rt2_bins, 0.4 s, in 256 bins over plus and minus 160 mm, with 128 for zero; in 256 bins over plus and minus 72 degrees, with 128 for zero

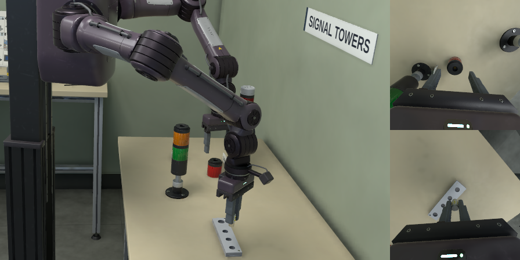R 512 -311 856, 0 0 -100, -56 -83 0, 16. L 481 149 861, 0 0 -100, -90 -44 0, 68. Base. Camera 382 -1548 1538, 1 94 -34, 100 2 8

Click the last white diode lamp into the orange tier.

0 99 185 180 128 128 128 255 128 128 128 128 128 128 98 128 128 128
